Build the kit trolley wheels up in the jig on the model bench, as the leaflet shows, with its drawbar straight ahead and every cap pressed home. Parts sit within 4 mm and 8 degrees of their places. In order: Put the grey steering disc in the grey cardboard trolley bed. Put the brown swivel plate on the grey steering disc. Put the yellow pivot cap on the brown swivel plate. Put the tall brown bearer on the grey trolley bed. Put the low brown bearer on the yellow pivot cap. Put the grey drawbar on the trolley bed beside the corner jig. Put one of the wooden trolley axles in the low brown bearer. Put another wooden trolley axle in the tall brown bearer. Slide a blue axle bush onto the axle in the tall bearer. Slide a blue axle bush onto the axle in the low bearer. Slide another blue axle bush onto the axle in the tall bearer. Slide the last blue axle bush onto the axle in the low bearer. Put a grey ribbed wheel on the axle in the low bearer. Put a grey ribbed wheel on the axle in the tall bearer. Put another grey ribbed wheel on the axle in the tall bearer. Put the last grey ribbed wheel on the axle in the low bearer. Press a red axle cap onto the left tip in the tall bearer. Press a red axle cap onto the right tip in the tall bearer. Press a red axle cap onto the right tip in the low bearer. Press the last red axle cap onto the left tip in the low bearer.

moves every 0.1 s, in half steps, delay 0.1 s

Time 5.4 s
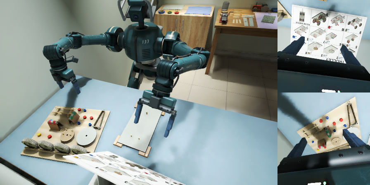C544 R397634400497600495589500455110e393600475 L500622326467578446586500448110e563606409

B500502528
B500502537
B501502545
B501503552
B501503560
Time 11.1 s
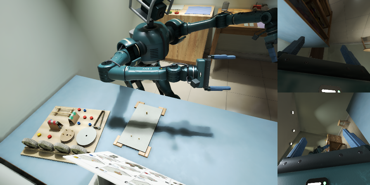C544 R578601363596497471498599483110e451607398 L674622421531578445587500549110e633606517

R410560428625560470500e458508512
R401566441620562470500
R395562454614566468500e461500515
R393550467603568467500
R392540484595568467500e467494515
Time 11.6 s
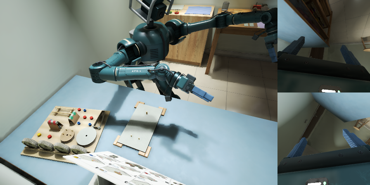C544 R552617347570529434542558570110e440609401 L674622421531578445587500549110e632606517

R396540502589566471500
R399546518583566477500
R406562534577562486500
R410572548574558495500e479502513
R415574557570552503500
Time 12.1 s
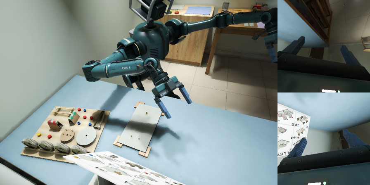C544 R525631351540569440587493549110e432610405 L674623421531578445587500549110e633606517

R422566563565548506500
R427554568557544509500
R435544567550538513500e487502506
R441532565545534515500
R449522558538530513500
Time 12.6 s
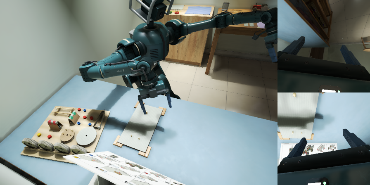C544 R506646369515595473599485503110e428611407 L673622421531578445587500549110e632606517

R456516552533524512500
R463512543527518512500
R471506534522514510500
R479504526515512508500
R485502518510508505500
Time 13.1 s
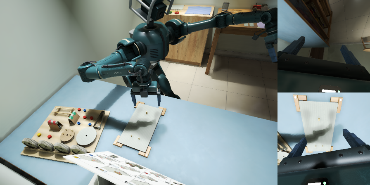C544 R495649381502600497598497482110e426613408 L674622421531578445587500549110e633606517

R492500509506504504500
R499500503503500501500
hold
R500500500
hold
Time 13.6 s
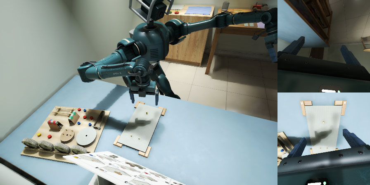C544 R494650383500600500598500480110e426613408 L674622421531578445587500549110e633606517

R500496500e499492503 L500498500
R500486500e499480503 L500488500e500486500
R500470500e500468500 L500470500e500470500
R500456500e502458499 L500454500e499458498
R500448500e502454499 L500446500e497454497
R500450500e502456499 L500450500e497454497
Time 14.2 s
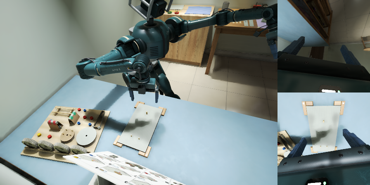C544 R494642383500600500598500480110e426604408 L674615421531578445587500549110e632598516

R500460500e502460499 L500458500e500460500
R500460500e500460500 L500460500e501460502
R500460500e500458500 L500460500e501458502
R500466500e498460501 L500466500e503462503
R500484500 L500484500
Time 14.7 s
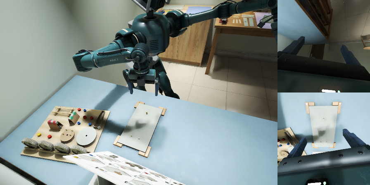C544 R494631383500600500598500480110e426593408 L674604421531578445587500549110e632587516

hold
hold
hold
hold
R491500497 L485502499500506500500
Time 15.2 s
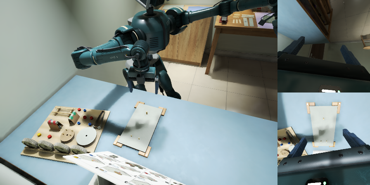C544 R494630383500600500598500480110e426593408 L674603421531578445587500549110e632587517

R479504492 L469510495500512500500
R464508486500502500500 L448516494502520499500
R454510481 L432520492502528499500e509508520
R445512478500502500500 L422524492503534501500
R440514477500502500500 L415528492503536501500
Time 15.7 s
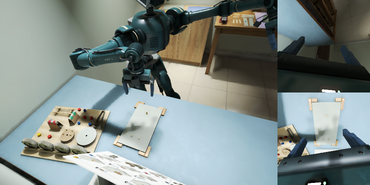C544 R486631379500600500598500479110e420597412 L662606419521578441594499533110e634589521

R440514477500502500500 L411530491501536502500
R440514477 L409530491500536500500
R438514478501502502500 L412530493502536499500e503512503
R438514478501504502500 L409528491503536501500
R440514475 L409528491503536501500
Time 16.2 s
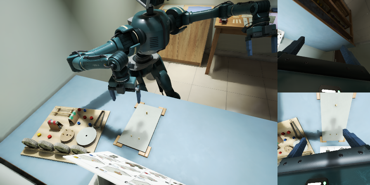C544 R470635373500600501597500477110e413603418 L638614417501579439600499501110e636594522

R440514475 L409530491503536501500
R441516479498502501500 L409528491502536499500
R441518481 L411528491502536499500
R443520480500502500500 L410532489503536501500e493512473
R443520479500502500500 L411536485501536502500
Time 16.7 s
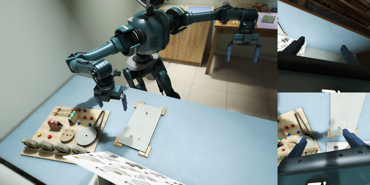C544 R454639368500600500597500475110e408608423 L614622414482580443595499469110e635598516

R441522481500504500500 L410542483500536500500
R442524483 L410546481502536499500
R441526481e492518513 L411546478502536499500e480518450
R441526481500502500500 L411546478501536497500
R442526483 L411544478501536497500
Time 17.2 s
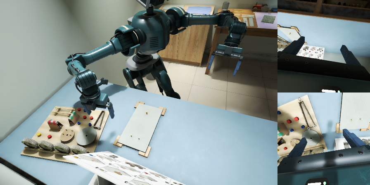C544 R439646362500600500596500473110e406612427 L590633409464581453580500439110e630603504

R445526484498502501500 L411544478502536499500
R443528485499504503500 L411546478502536499500
R444528482 L414546479502534499500e459520444
R451524484500502500500e499504503 L423540483500530500500
R458520488 L436534485500526500500
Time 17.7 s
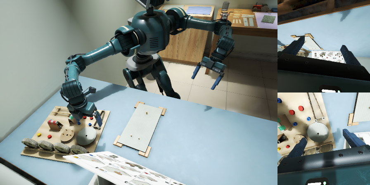C544 R424653358500600500596500471110e404612429 L567645403453582468556500417110e620609489

R468514491 L455526489499520498500
R479508494 L468512491499512498500
R489504497 L484508497500506500500
R496502499500502500500
R500500500
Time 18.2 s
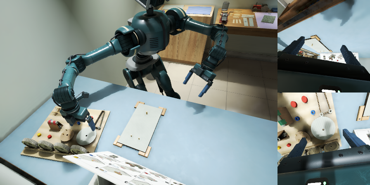C544 R417656356500600500596500471110e404613429 L558650401449582475544500410110e615612484

hold
hold
R500510500500504500500
R499522498500508500500
R497536497501512502500
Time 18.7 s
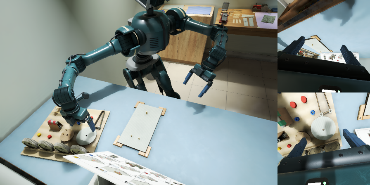C544 R418658356500600500594500467110e404613429 L558650401449582475545500410110e615612484

R496544495501516502500
R496548495500516500500
R497546497500516500500
R497538497500514500500
R497526497498510501500
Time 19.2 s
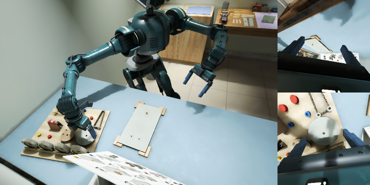C544 R417669355500600501589501454110e404613429 L558650401449582475545500410110e615612484

R499512498
hold
R500500500
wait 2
R500504500
R500506500
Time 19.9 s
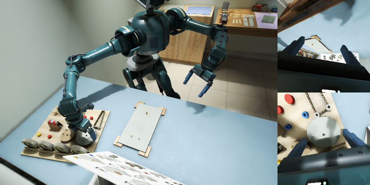C544 R416671355499600500588500453110e404613429 L558650401449582475545500410110e615612484

R500510500
R500510500
R500512500
R500512500
R500510500
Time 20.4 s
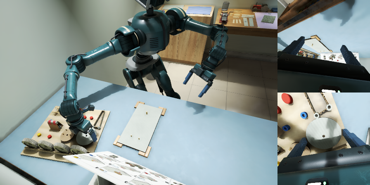C544 R416674355499600500588501453110e404613429 L558650401449582475545500410110e615612484

R499508498
R499506498
R500504500
hold
hold
R500500500500500500495
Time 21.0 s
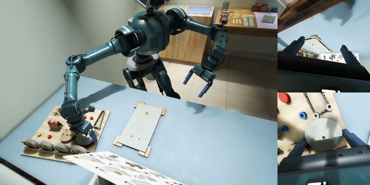C544 R416676355499600500588501453110e405613428 L558650401449582475545500410110e615612484

hold
hold
R500500500500500500495
hold
hold
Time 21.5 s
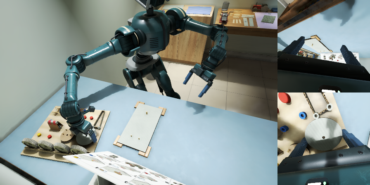C544 R416676355499600500588501453103e405613428 L558650401449582475545500410110e615612484

R500500500500500500495
hold
R500500500500500500504
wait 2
R500486500
R501468502
R505452503
R512444505
R531454513
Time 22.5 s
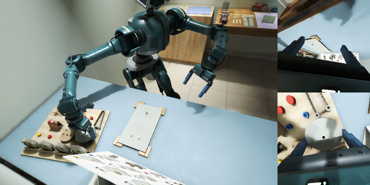C544 R417667355499600500588500453103e404613429 L558650401449582475545500410110e615612484

R553472521e497508505
R570488528502498499500
R579496529
R582498532501498497500
R582498532499498498500
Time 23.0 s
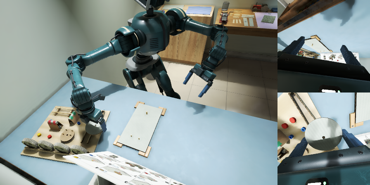C544 R435663362499600500589501454103e404613430 L558650401449582475545500410110e615613484

R582500532
R584502532502496499500
R584500532
R583498530
R581498531499498498500
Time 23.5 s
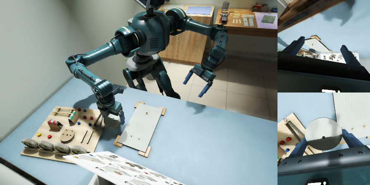C544 R457662371499600500590501455103e406611426 L558650401449582475545500410110e615613484

R582498532
R582498532
R584498532502498499500
R584498532502496499500e535474459
R581498531
